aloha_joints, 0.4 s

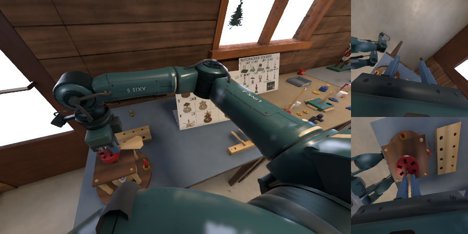R joints 91 1 -85 94 -88 95 3, 367 82 217, 0 0 -100, 100 -2 0, 8. L joints 104 93 -84 110 97 -109 -45, 327 469 285, 0 -1 -100, 89 45 0, 51. Torso joints 395. Base. Head -20 43. Camera 107 -28 548, 68 -25 -69, -34 -94 0
[1.807, 1.625, -1.458, 1.925, 1.690, -1.903, -0.781, 0.46, 1.596, 0.023, -1.487, 1.636, -1.543, 1.658, 0.060, 0.07, 0.395, 0.000, 0.000, 0.000, -0.350, 0.758]

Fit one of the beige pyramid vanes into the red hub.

[1.807, 1.625, -1.458, 1.925, 1.690, -1.903, -0.782, 0.46, 1.595, 0.023, -1.489, 1.636, -1.544, 1.657, 0.052, 0.21, 0.395, 0.000, 0.000, 0.000, -0.353, 0.758]
